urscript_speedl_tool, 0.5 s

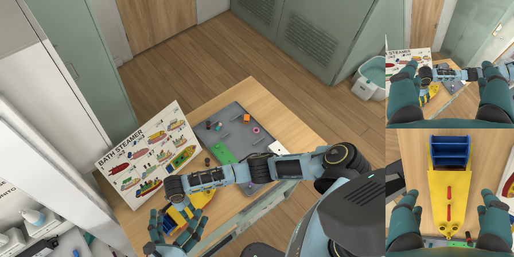R -115 1149 349, 1 100 2, -69 0 72, 112, tips 19 -65 131, 19 65 131, -19 65 132, -19 -65 131. L -81 748 198, 20 18 96, 92 -38 -12, 112, tips 19 66 131, 19 -66 131, -19 -66 131, -19 66 131. Base. Camera 1241, -5 85 53, 100 6 0

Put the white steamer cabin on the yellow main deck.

speedl(in_tool([-0.001, 0.000, -0.055, 0.00, 0.00, 0.00]), a=5) # right
rq_move(0) # right
set_thumb([0.000, 0.000, 0.000]) # right
set_index([0.000, 0.000, 0.000]) # right
set_middle([0.000, 0.000, 0.000]) # right
set_ring([0.000, 0.000, 0.000]) # right
speedl(in_tool([0.000, 0.000, 0.000, 0.00, 0.00, 0.00]), a=5) # left
rq_move(0) # left
set_thumb([0.000, 0.000, 0.000]) # left
set_index([0.000, 0.000, 0.000]) # left
set_middle([0.000, 0.000, 0.000]) # left
set_ring([0.000, 0.000, 0.000]) # left
set_base([0.000, 0.000, 0.000])
